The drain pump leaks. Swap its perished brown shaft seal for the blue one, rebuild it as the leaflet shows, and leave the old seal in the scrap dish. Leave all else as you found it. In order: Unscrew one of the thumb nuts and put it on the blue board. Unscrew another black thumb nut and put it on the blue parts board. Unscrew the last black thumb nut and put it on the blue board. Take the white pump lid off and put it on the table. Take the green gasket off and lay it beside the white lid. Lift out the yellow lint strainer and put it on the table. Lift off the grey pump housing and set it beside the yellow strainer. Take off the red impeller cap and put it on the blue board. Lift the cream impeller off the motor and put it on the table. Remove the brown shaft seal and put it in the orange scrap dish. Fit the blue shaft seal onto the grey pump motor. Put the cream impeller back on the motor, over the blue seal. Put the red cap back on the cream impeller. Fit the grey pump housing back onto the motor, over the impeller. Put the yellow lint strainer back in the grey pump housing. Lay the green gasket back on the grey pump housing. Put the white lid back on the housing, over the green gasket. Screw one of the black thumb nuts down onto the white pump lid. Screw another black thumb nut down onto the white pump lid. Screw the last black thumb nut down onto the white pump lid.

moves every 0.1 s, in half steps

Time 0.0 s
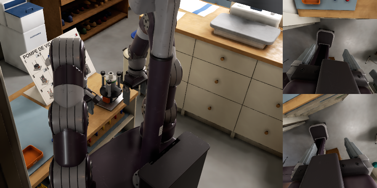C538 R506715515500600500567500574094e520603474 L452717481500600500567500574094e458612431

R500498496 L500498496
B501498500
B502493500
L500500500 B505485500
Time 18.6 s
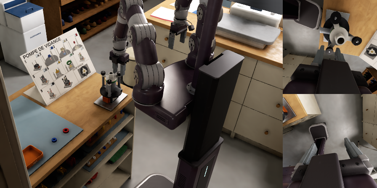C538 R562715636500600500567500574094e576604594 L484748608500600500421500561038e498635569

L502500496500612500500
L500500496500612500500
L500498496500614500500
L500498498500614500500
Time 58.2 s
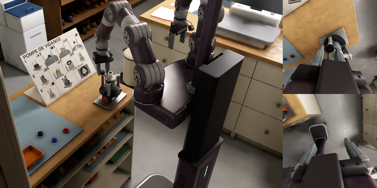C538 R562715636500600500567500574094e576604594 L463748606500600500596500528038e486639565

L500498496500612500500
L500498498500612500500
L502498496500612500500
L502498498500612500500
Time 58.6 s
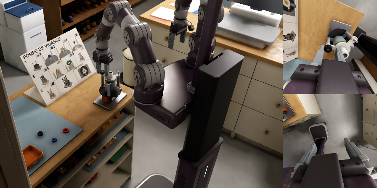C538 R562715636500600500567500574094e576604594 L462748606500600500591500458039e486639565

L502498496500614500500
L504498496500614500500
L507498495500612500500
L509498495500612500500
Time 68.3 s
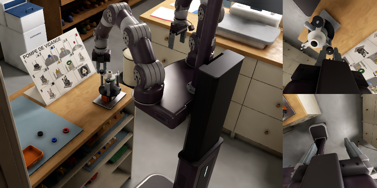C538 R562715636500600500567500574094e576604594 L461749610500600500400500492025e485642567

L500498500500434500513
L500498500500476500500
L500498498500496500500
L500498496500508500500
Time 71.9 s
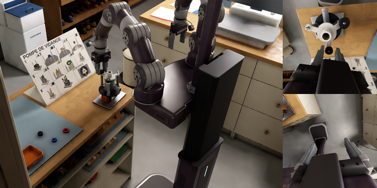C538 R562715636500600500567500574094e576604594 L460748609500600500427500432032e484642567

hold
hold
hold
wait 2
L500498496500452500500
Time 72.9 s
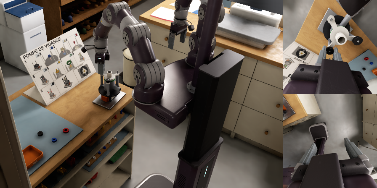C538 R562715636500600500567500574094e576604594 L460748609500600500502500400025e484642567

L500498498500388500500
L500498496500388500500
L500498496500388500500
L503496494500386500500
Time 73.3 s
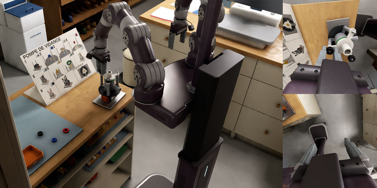C538 R562715636500600500567500574094e576604594 L460748609500600500575500434025e484642567

L503496494500386500500
L503496494500388500500
L502496496500388500500
L502498496500388500500
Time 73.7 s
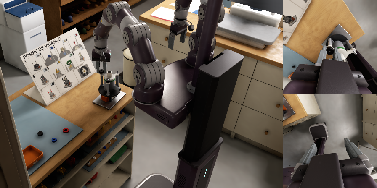C538 R562715636500600500567500574094e576604594 L460748609500600500599500511025e485641566

L502498496500388500500
L503498494500388498500
L503498494500388498500
L503498494500386498500
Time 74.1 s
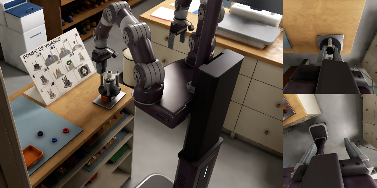C538 R561715636500600500567500574094e576604594 L460748609500600500559500581025e485641566

L503498494500386500500
L502498496500388500500
L504498496500388498500
L502498498500388498500
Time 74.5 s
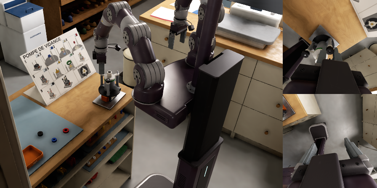C538 R561715636500600500567500574094e576604594 L460748609500600500480499598025e485641566

L502498498500388498500
L502498498500388500500
L502498496500388500500
L502498496500386500500
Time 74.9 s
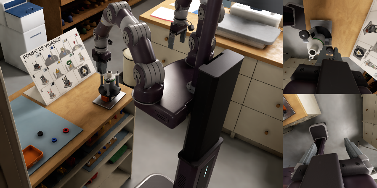C538 R561715636500600500567500574094e576604594 L460748609500600500414500552025e485641566

L502498496500386500500
L502498496500388500500
L500498496500396500500
L500494496500434500500
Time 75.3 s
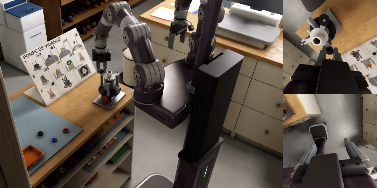C538 R562715636500600500567500574094e576604594 L460748609500600500403500477025e485641566

L500492498500474500500
L500490498
hold
L500494498
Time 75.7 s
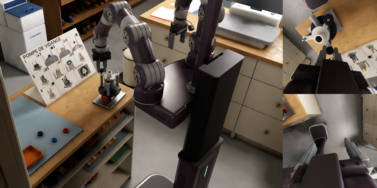C538 R562715636500600500567500574094e576604594 L460746609500600500404500472025e485640566

hold
hold
hold
L500482496500516500500
L499466494500532500500
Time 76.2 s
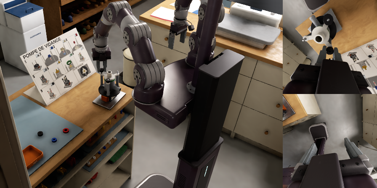C538 R562715636500600500567500574094e576604594 L460745609500600500403500477025e485640566

L492468485500538500500
L483480476500538500500
L473494469500538500500
L470506466500536500500
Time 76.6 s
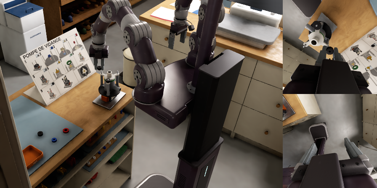C538 R562715636500600500567500574094e576604594 L457741605500600500400500505025e484636562

L469514468500536500500
L471516471500538500500
L473518473500538500500
L473518473500536500500
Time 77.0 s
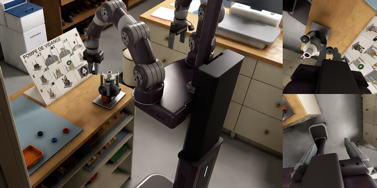C538 R561715636500600500567500574094e576604594 L450744600500600500405500532025e479637560

L471518471500536500500
L471520469500538500500
L473520469500538502500
L473520469500538502500
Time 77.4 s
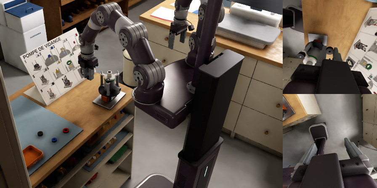C538 R561715636500600500567500574094e576604594 L444749594500600500418500557025e475640558

L473522469500536500500
L471522471500536500500
L473520473500538500500
L473518471500538500500
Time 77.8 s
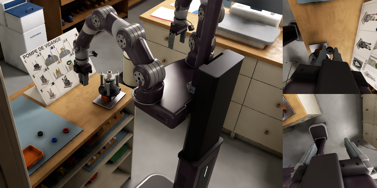C538 R561715636500600500567500574094e576604594 L438754588500600500436500577025e470643556

L473518471500536502500
L471516471502536502500
L471518471500538500500
L473520471500538500500
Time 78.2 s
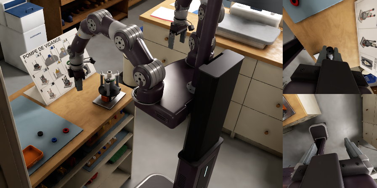C538 R562715636500600500567500574094e576604594 L432758582500600500460500592025e465647553

L471518471500536502500
L471518471500536502500
L471518469500538500500
L473520469500538500500
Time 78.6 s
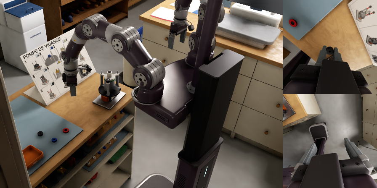C538 R561715636500600500567500574094e576604594 L426762576500600500487500599025e461651550

L473520469500538500500
L475518469500536502500
L475520469500536502500
L475524469500538500500
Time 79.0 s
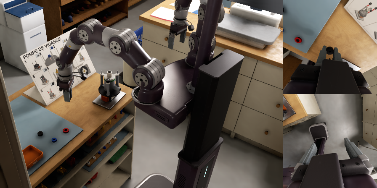C538 R561715636500600500567500574094e576604594 L420767569500600500514500599025e457655546

L473522469500538500500
L473518471500536502500
L471518472500536502500
L473518473500538500500
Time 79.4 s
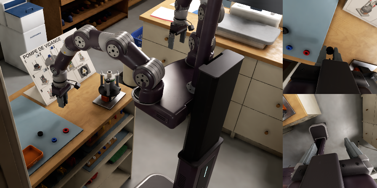C538 R561715636500600500567500574094e576604594 L415771564500600500538500593025e453660542

L475518471500538500500
L475520471500536502500
L473520471500536502500
L475520473502538502500
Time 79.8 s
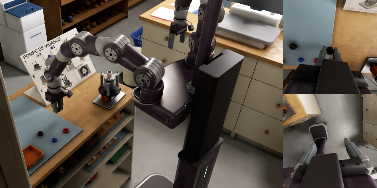C538 R561715636500600500567500574094e576604594 L408777557501600500564500576025e449666539

L479524475502538500500
L480528478500538502500
L482530480500536502500
L488530484500534502500e489534493
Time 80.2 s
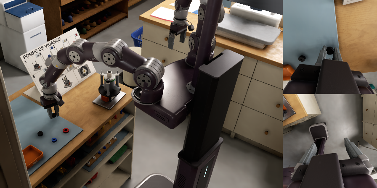C538 R561715635500600500567500574094e576604594 L404782553500600500581499558025e446673535

L493524491500526502500e492526497
L498516496500518502515e496516500
L502506498500508500513e498506502
L502502498500502500500
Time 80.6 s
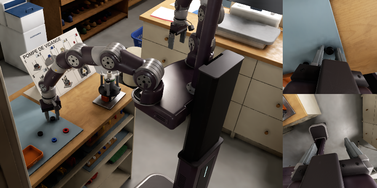C538 R561715636500600500567500574094e577605593 L402787551500600500590500543040e445677535

L500498500
L502498500
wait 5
L502498500
hold
hold
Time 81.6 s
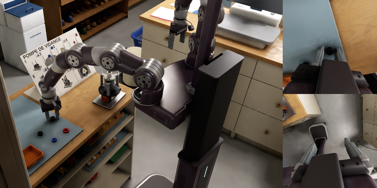C538 R561715636500600500567500574094e576605593 L402787552500600500590500543038e445677535

hold
L504472502500510500500
L511446507500520500500
Re497492510 L536430520500526500500e506466505
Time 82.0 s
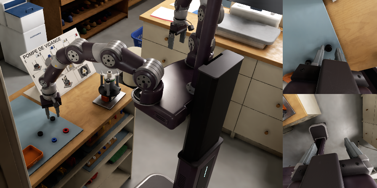C538 R561715635500600500567500574094e576605593 L404780553500600500594500535038e446672536

L563426531500526500500
L582422542500526502500
L591426545500524500500
L591430545500524498500
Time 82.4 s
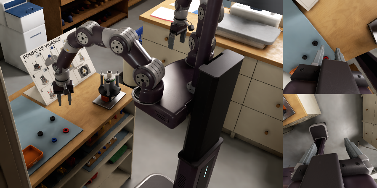C538 R562715636500600500567500574094e576604594 L421765562499600501599501517038e456654540

L590434543500526498500
L587434546498526498500
L589434550498526496500
L591434553500526496500
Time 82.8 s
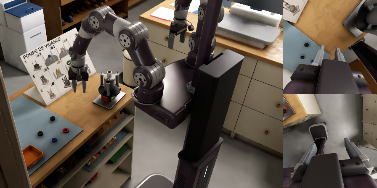C538 R561715636500600500567500574094e576604594 L436753571499600500600501500038e469639545

L591438551500526498500
L593444551500526498500
L593450551500526498500
L589462549500526498500
